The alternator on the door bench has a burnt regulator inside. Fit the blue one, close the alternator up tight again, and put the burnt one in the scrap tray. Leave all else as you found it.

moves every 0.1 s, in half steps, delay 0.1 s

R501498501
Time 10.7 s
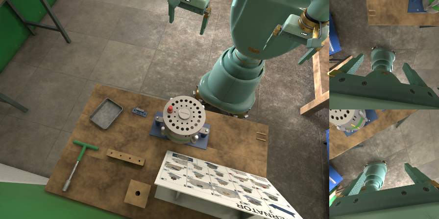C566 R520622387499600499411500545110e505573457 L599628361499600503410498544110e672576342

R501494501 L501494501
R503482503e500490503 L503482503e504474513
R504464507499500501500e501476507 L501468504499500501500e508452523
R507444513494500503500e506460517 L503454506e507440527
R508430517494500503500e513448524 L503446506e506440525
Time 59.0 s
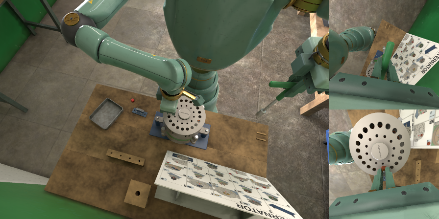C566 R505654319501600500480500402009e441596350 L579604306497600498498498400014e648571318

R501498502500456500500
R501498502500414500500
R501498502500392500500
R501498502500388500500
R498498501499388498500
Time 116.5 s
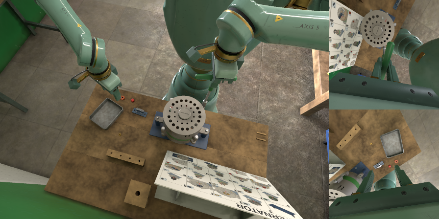C566 R453651333499600499422500563058e413578390 L538621330503600501513498599014e607557308

L501500502500612500500
L501500502500614500500
L501500502498614501500
L501498502498614501500
L501498502500614500500
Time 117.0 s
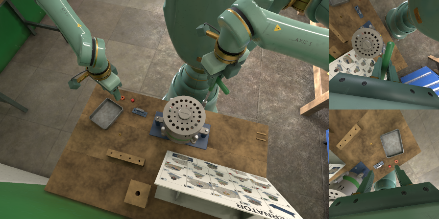C566 R453651333499600499422500563058e413578390 L541621328502600499591498541014e607570304

L501498502500614500500
L501500502500614500500
L501500502500614500500e486554497
L501500502500614500500
L500500500500614500500
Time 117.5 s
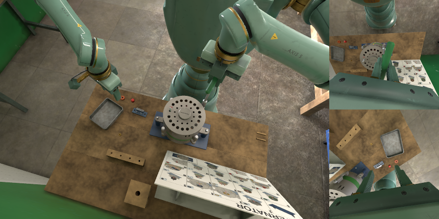C566 R453651333499600499422500563058e413578390 L541621324500600497582499442014e605582303

L500498500498602501500e494516502
L500498500498588501500e498500501
L501498502500566500500
R501500502 L501500502500550500500e502502499
L501498502500528500500
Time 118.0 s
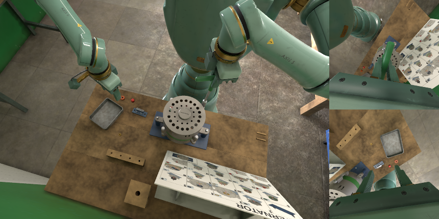C566 R453650333499600499422500563058e413578390 L538621323498600498510498401014e603588303

hold
L501498502500502500500
hold
L500498500
hold
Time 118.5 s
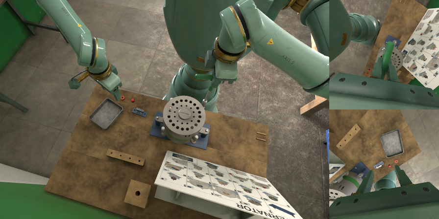C566 R453651333499600499422500563058e413578390 L538621323497600498497498400014e603588303

hold
L503500501
L503504501
L502506499
L502508499
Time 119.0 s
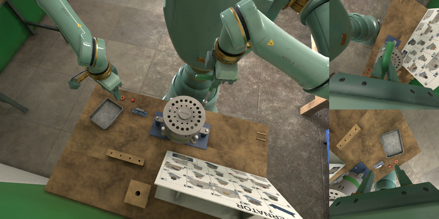C566 R453651333499600499422500563058e413578390 L538622323497600498497498400014e604588303

L500506500500468500500
L501502502500424500500
L501498502500396500500e507460500
L500496500499388498500
L498496501499388498500
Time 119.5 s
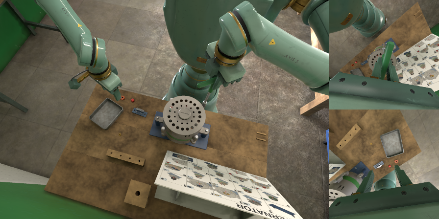C566 R453651333499600499422500563058e413578390 L540623323498600498550499414014e605585303

L498496501499386498500
L501498502497386499500
L501498502498388501500e507452507
L500498500500388500500
L498496501500388500500
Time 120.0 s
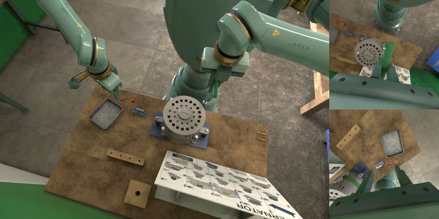C566 R453650333499600499422500563058e413578390 L541623326501600498600499498014e607571304

L498496501499390498500
L500496500497388499500
L500496500498386501500
L500496500498386501500e496454517
L500496500499386498500
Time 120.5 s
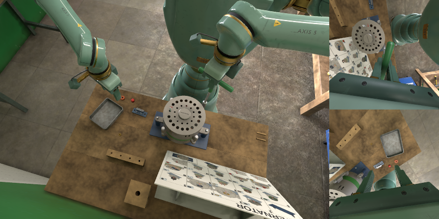C566 R453651333499600499422500563058e413578390 L540623329503600500554498584014e607558308

L500496500499388498500
L502496499500388500500
L502496499500388500500
L502496499499388498500
L502496499499388498500
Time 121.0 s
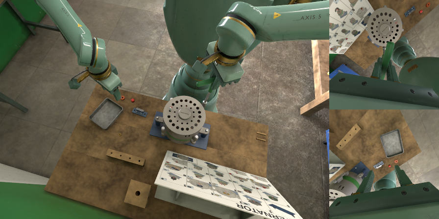C566 R453651333499600499422500563058e413578390 L536623329501600503457497590014e606546313

L503496501499386498500
L503496501499388498500
L501496502499388498500
L501496502499388498500e483468530
L503498501499388498500e491484515
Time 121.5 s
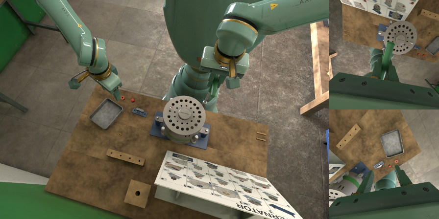C566 R453651333499600499422500563058e413578390 L535623326498600503401498510014e601533322

L503498501500390500500
L503498501500420500500
L501498502499464498500
hold
hold
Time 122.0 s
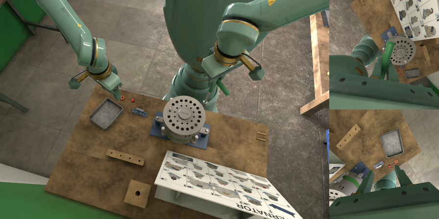C566 R453651333499600499422500563058e413578390 L535623324497600501416498446014e598528327

L503490501
L501480502500508500500e514502496
L501466502499546498500e533524474
L498458501499586498500
L499458498500608500500
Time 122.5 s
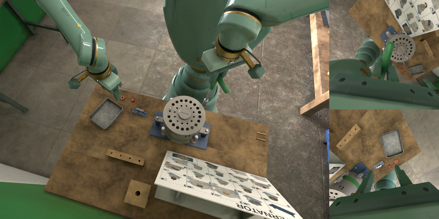C566 R453651333499600499422500563058e413578390 L535618325498600501406499466014e601530325

L496462500500612500500
L489474505500612500500
L483488506502612499500
L478496507502612499500
L475500506500612500500
